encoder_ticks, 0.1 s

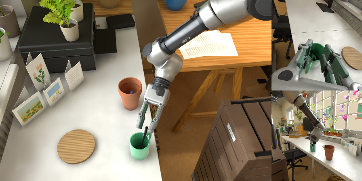R joints -72 48 90 75 59 50, 278 568 140, -73 43 -53, 51 86 0, 32. Camera -195 641 871, 66 -5 -75, -10 -100 -1
1230,2595,3069,2901,2717,2617,32

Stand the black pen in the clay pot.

1228,2609,3067,2911,2712,2603,32
